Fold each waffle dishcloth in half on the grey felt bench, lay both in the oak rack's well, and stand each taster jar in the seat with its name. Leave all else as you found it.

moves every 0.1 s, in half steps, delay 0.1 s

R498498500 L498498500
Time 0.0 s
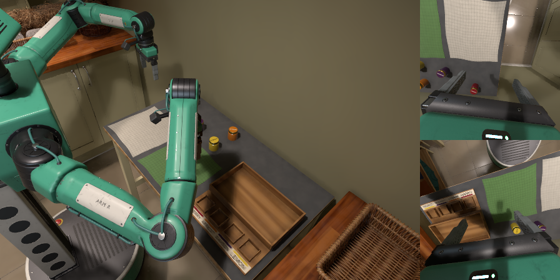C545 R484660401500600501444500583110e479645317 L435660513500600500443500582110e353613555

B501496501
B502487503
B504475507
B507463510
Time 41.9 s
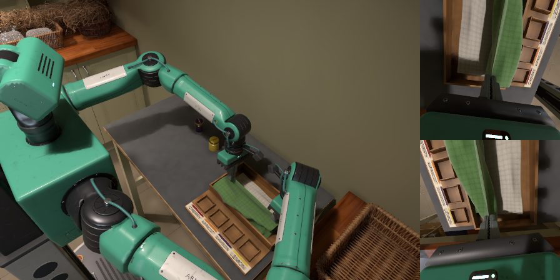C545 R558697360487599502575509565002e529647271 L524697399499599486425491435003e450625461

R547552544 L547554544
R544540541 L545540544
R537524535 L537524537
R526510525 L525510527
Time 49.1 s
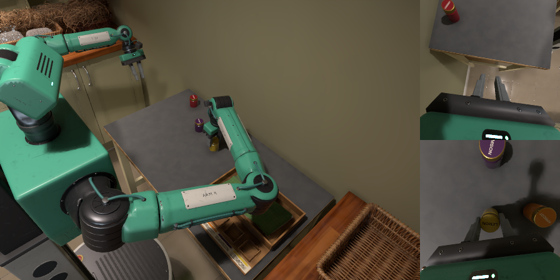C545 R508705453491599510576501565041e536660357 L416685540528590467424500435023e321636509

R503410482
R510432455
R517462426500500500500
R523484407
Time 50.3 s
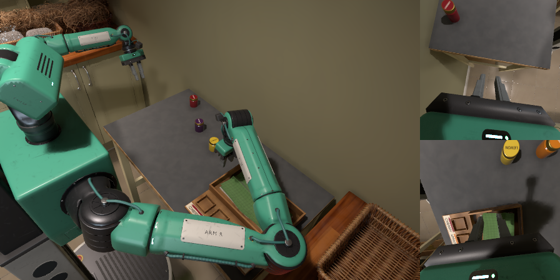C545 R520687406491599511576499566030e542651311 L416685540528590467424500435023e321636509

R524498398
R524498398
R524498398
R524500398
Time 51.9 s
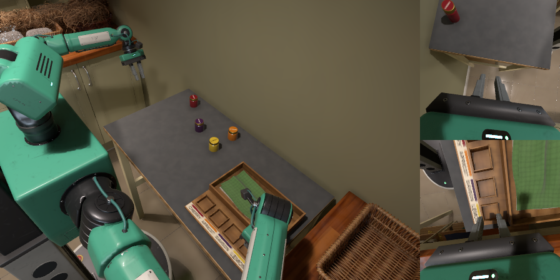C545 R536697339491599510575500566030e507638247 L416685540528590467424500435023e321636509

R498498499
R497496501
R498480506
R495464515500500500503
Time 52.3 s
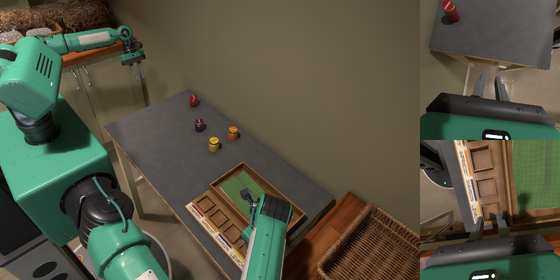C545 R536697339491599510576500566030e507638247 L416685540528590467424500435023e321636509

R489470543
R482488572500500500503
R478500591
R476500597500500500503e573526582
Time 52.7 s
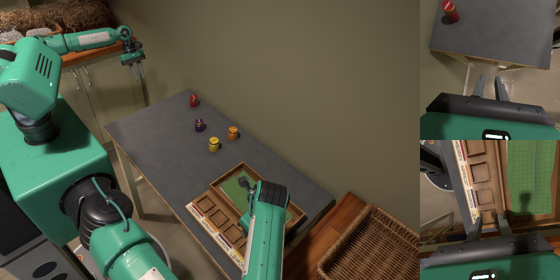C545 R534692348491599510576500566036e514642253 L415685540528590467424500435023e321636509

R474500597e567526588
R474500597501500498504e563524593
R474502597
R476500597502500501503
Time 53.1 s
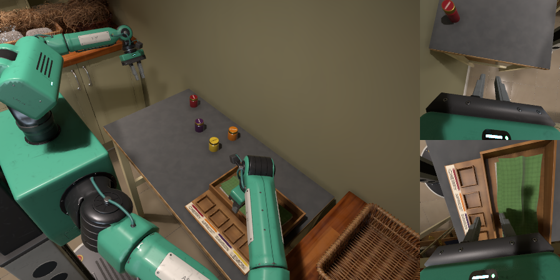C545 R529692370491599510576500565043e529648271 L416685540528590467424500435023e321636509

R474502597502500501500
R474502597500500500503
R475500599
R476500597503500499503
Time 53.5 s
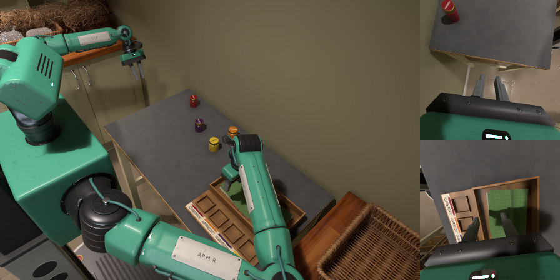C545 R523693391491599510576501565049e539652294 L416685540528590467424500435023e321636509

R474500595
R474500597502500501504
R476502597
R476502597501500498503e499498609
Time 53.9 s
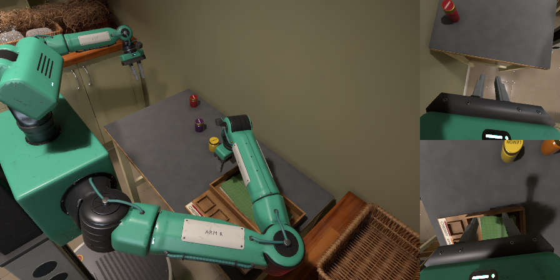C545 R518693413491599510576500565056e543655317 L416685540528590467424500435023e321636509

R476500595
R476500597503500499503
R476502595502500501500
R478500590
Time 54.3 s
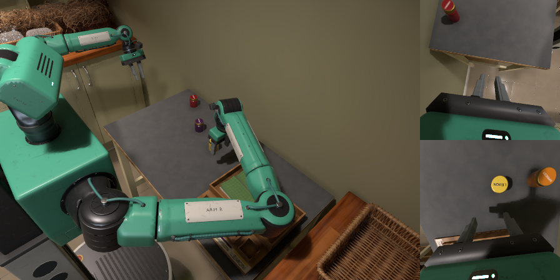C545 R512694437491599510576500566062e540655345 L415685540528590467424500435023e321636509

R481500574
R486500550
R494498525
R498498506503500499505
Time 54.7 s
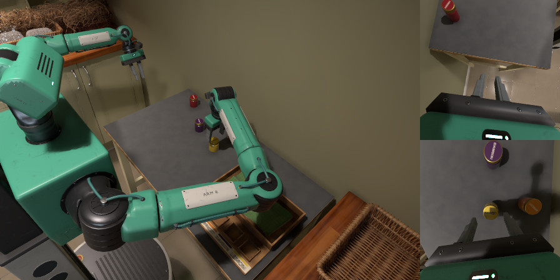C545 R509694451491599510576501565062e537655356 L416685540528590467424500435023e321636509

hold
R501498496500500500496
hold
hold
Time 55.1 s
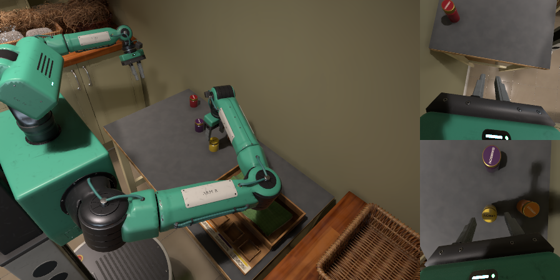C545 R509694452491599510576500566064e537655357 L416685540528590467424500435023e321636509

hold
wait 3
R501500496
hold
hold
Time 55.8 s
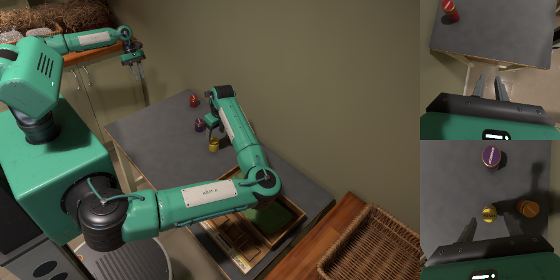C545 R509694452491599510576500566064e537655357 L416685540528590467424500435023e321636509

hold
R497522495500500500503
R494546492500500500494
R496554492
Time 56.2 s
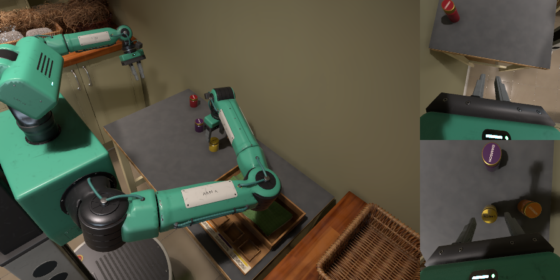C545 R508699452491599510576500566067e537657357 L415685540528590467424500435023e321636509

R499546496502500501479
R499528497
R499510497500500500484
R499502497
